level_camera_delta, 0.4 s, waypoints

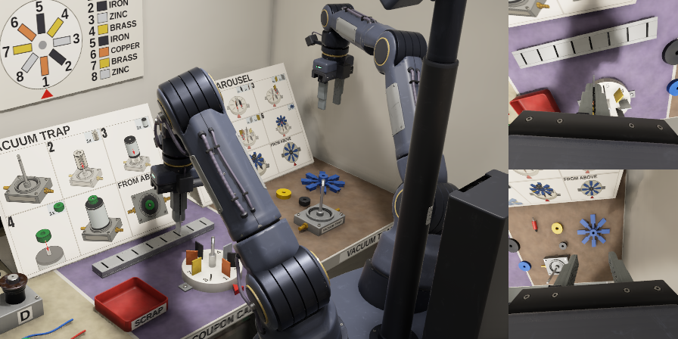R 229 688 1780, 0 100 0, 71 0 70, 50. L -127 814 1382, 0 100 0, 89 0 45, 2. Base. Camera 930, 2 45 89, 100 -5 0

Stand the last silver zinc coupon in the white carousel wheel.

R500500500500500500500 L569514411500545500498 B500500500
